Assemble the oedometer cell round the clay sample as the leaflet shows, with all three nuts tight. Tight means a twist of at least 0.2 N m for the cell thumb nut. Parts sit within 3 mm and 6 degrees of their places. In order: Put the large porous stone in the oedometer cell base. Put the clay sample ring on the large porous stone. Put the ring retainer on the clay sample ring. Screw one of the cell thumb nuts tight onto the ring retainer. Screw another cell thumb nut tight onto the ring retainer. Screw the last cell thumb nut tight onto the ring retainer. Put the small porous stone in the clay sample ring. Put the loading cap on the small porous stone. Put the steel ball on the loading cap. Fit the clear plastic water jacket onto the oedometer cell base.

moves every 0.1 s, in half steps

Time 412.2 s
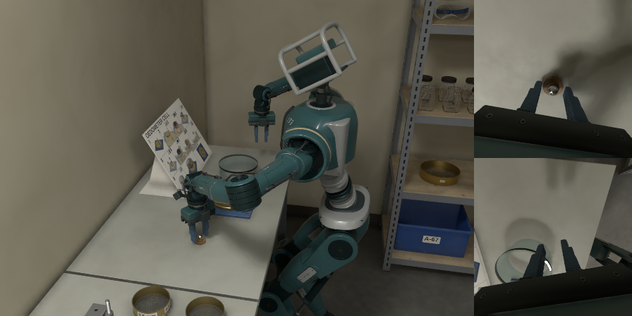C526 R524714727500600500599500512030e582655776 L468741586500600500572500570041e506661526

L500500500
L500498500500500500460
hold
L500500500
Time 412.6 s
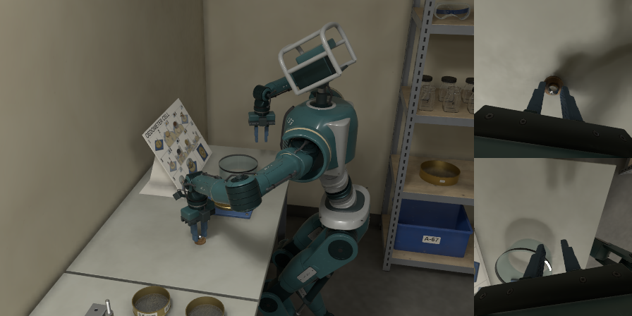C526 R524714727500600500599500512030e582655776 L468740586500600500572500570024e506661526

hold
hold
hold
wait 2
L500482500
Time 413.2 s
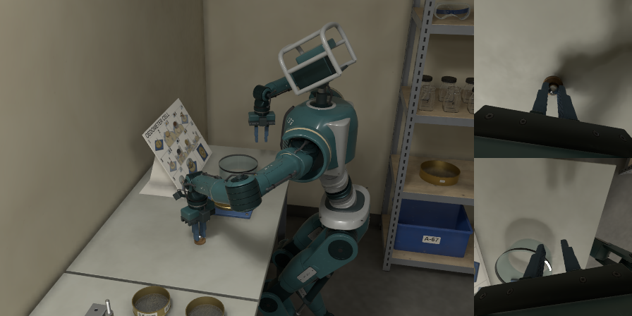C526 R524714727500600500599500512030e582655776 L467740586500600500572500570017e506661526

L500460500
L499432502
L498412504
L505406515
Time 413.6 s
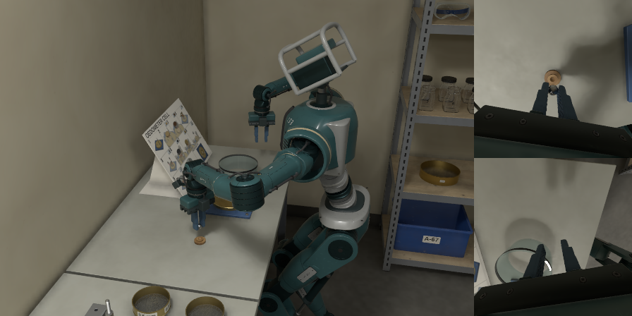C526 R524714727500600500599500512030e582655776 L467727586500600501572500570017e508660524

L512414533
L523442561e467464528
L532474582498500499500
L537492595
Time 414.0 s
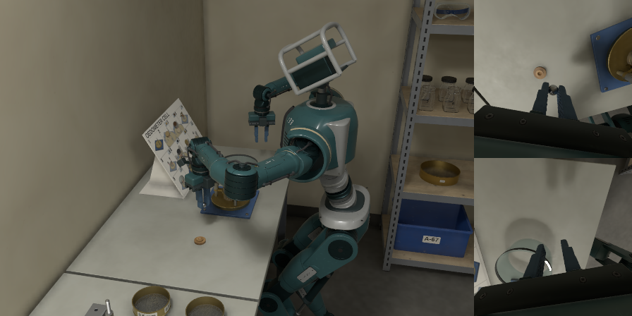C526 R524714727500600500599500512030e582655776 L472714598500600500572500570017e502653530

L538498597
L538498597e440470573
L537498595e446466580
L536498597502498501500
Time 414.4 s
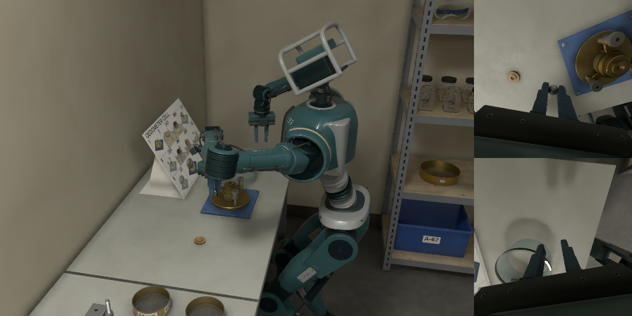C526 R524715727500600500599500512030e582655776 L481714619500600499572500570017e489646546

L536498597
L536498597
L537500595e467478603
L533504584e476484592
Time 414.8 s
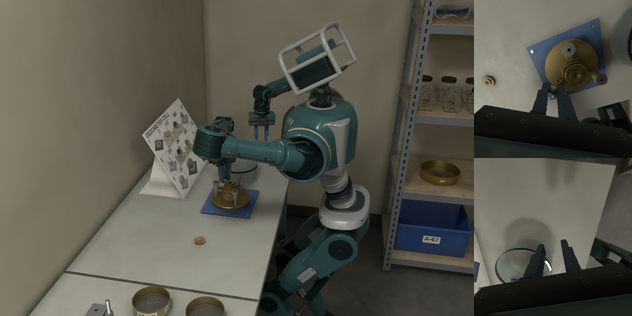C526 R524714727500600500599500512030e582655776 L489713640500600500571500570017e480641568

L526506569
L514512540
L506514513
L500510500
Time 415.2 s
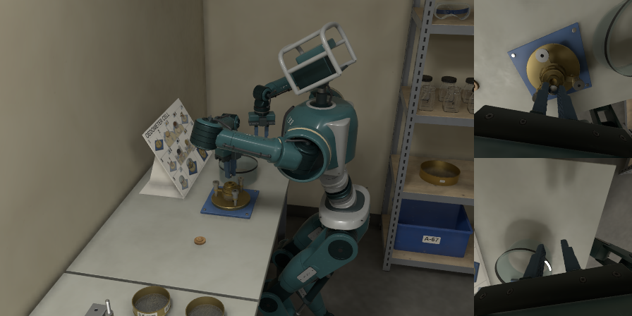C526 R524715727500600500599500512030e582655776 L493715650500600500571500570017e478641579

hold
L500500500
hold
L500500500
hold
L500502500
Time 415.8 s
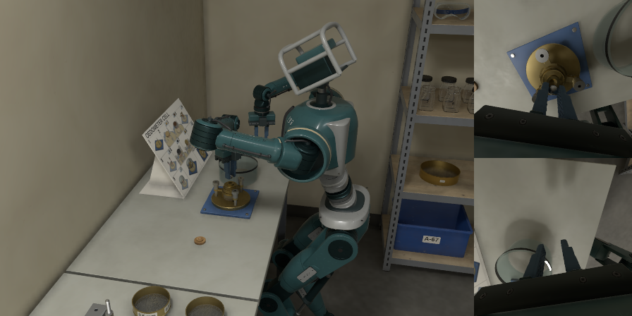C526 R524714727500600500599500512030e582655776 L493716650500600500571500570017e478642579

L499506502
L499510502
L499512502
L500512500
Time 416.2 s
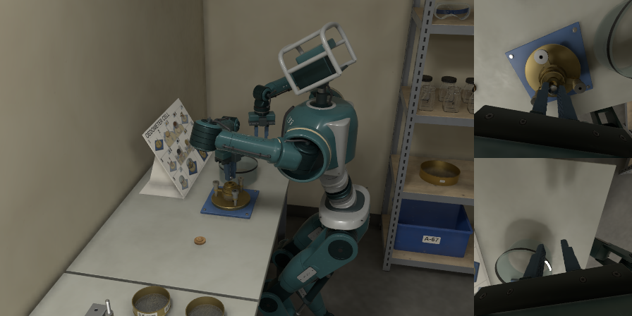C526 R524714727500600500599500512030e582655776 L493718650500600500571500570017e477643579

L500510500
L500510500
L500510500
L500512500
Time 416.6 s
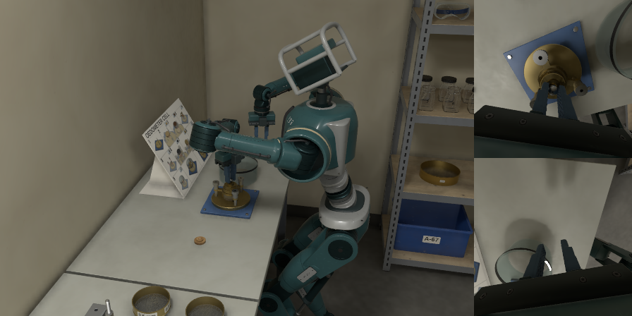C526 R524714727500600500599500512030e582655776 L493720650500600500571500570017e477644580

L500512500
L500508500
hold
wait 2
L500500500500500500514
